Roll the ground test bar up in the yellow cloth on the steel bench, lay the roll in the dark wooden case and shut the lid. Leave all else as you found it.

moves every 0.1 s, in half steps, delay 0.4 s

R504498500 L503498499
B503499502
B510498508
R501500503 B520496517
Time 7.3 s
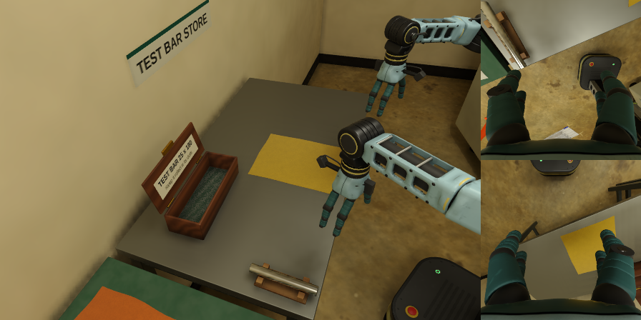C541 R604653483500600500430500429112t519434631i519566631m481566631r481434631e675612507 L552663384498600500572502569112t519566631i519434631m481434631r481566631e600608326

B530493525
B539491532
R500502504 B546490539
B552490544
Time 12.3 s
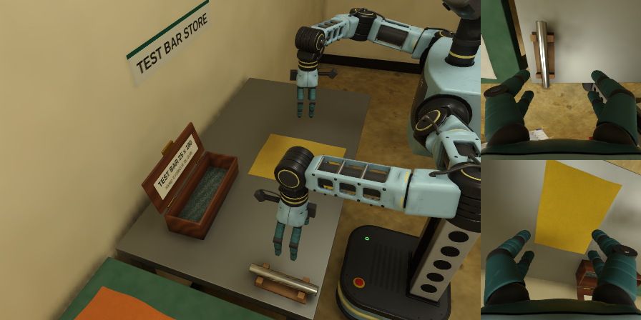C541 R547662499500600500496500400085t519450631i519552631m481552631r481448631e597617555 L520675374500600500541500591086t519550631i519449631m481449631r481552631e589611346

R610596558500402498500t500507500i500488500m500488500r500512500 Lt500487498i500519497m500519497r500480497
R594582550502412498500t500505500i500495500m500495500r500505500 Lt500506500i500492500m500492500r500507500
R574562539502430498500t500504500i500494500m500494500r500506500 Lr500509500
R553544528502446498500t500504499i500495499m500495499r500505499
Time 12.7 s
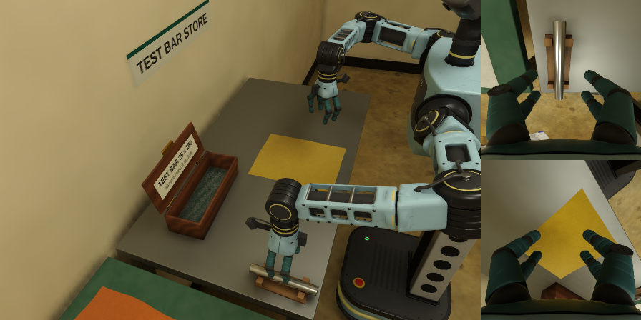C541 R565678508499600500551501414057t519465631i519538631m481538631r481462631e609626570 L515686365499600499541501591062t519540631i519461631m481461631r481539631e586614347

R533524517500468498500t500509497i500486496m500486496r500514496 Lt500503500
R518512509500484498500t500501500i500498500m500498500r500502500
Rt500498501 L502498500
hold
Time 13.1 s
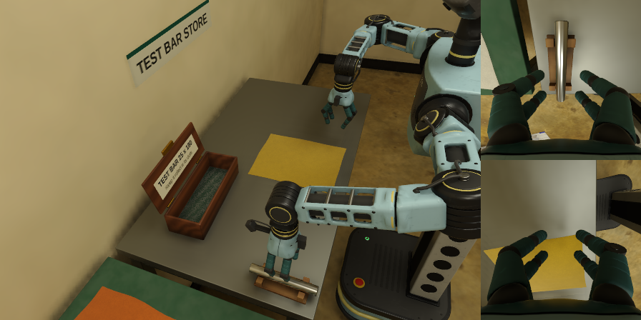C541 R580692517499600500586501449040t519473631i519529632m481529632r481471632e622632579 L515687365499600499542502591056t519538631i519465631m481465631r481535631e586615347

hold
Rt500499500
Rr500499500
hold
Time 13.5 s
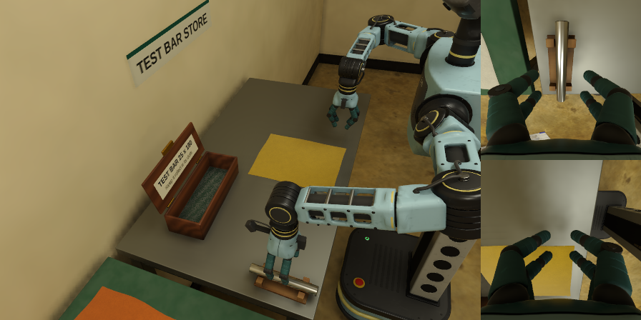C541 R583695519500600500593500462030t519477631i519523631m481523631r481477631e626633581 L514687365499600499542502591064t519541631i519460631m481460631r481540631e586615347

L504496502
R504498502
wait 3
R502500500 L502522502t500494500i500505500m500505500r500494500
L500548504t500489500r500490500
L498570504t500495500i500505500m500505500r500495500
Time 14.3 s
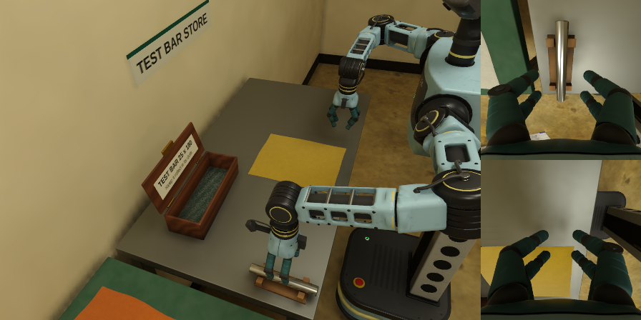C541 R584695519500600500593500462034t519475631i519525631m481525631r481474631e626633581 L515687365499600499542502591064t519541631i519460631m481460631r481540631e586615347

L496576504t500495500i500505500m500505500r500495500
L498572502i500505500m500505500r500496500
L502562500500502502500t500499500i500501500m500501500r500498500
L506542500t500494499i500509499m500509499r500490499
Lt500499500i500501500m500501500r500499500
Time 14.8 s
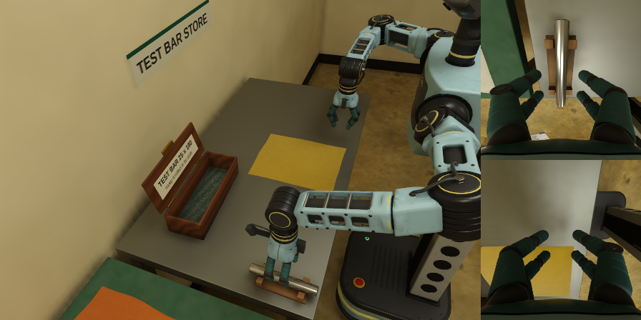C541 R584695519500600500593500462034t519475631i519525631m481525631r481474631e626633581 L514693365499600499542502591052t519533631i519464631m481464631r481534631e584617347

Lt500494499i500508499m500508499r500492499
Lt500502500i500499500m500499500r500503500
L502498500
hold
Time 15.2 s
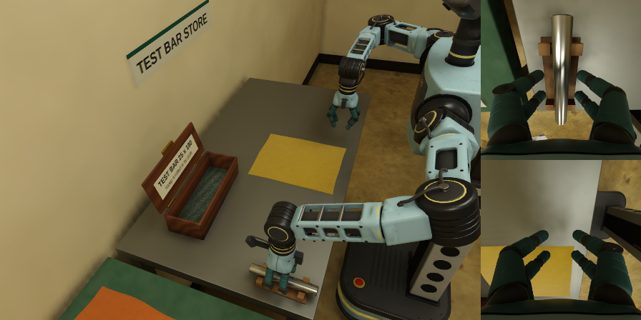C541 R584695519500600500593500462034t519475631i519525631m481525631r481474631e626633581 L514703365499600499542502591045t519530631i519469631m481469631r481530631e582620347

Lt500496500i500504500m500504500r500496500
Lr500496500
Lr500496500
Lt500496500i500504500m500504500r500496500
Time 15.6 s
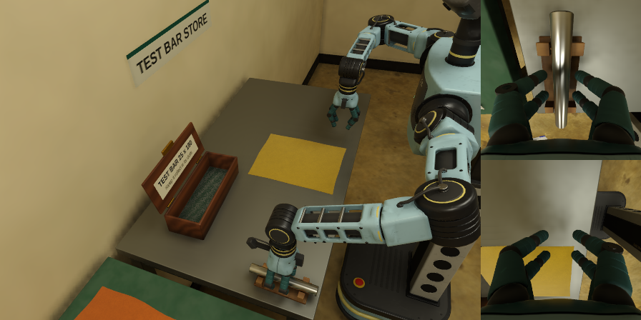C541 R584695519500600500593500462034t519475631i519525631m481525631r481474631e626633581 L514704365498600499543502590041t519529631i519472631m481472631r481528631e582621347

Lt500496500i500504500m500504500r500496500
Lt500496500i500504500m500504500r500496500
Lt500496500i500504500m500504500r500496500
Lt500496500i500504500m500504500r500496500
